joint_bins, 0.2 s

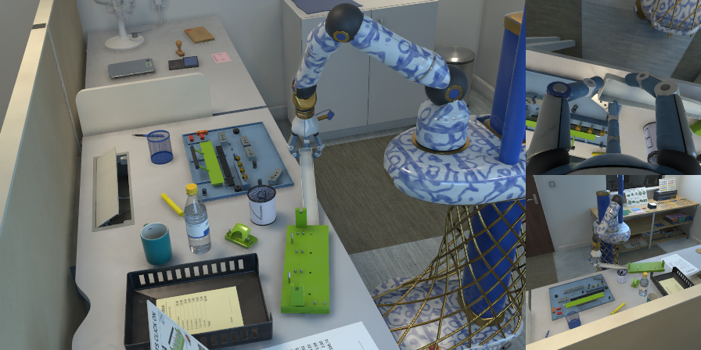R joints 4 50 -40 116 -130 -29 32, 379 -278 102, -4 -12 -99, 33 93 -13, 40, tips 0 -25 145, 26 12 146, -27 16 145. Torso joints 594. Base. Camera 826 1358 1106, -15 -83 -54, -97 22 -6

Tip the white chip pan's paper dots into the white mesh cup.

114 126 119 130 122 129 136 45 128 128 128 128 128 128 128 128 128 128 128 128 128
